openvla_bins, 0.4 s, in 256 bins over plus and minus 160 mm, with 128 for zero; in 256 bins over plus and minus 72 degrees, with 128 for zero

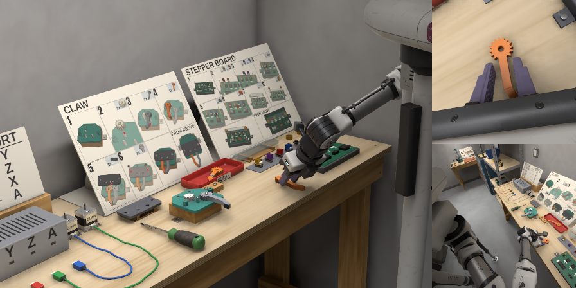R 197 96 1955, -31 56 77, 85 -21 49, 28. Camera 796, -3 -94 -35

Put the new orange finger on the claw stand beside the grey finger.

128 128 128 128 128 128 0
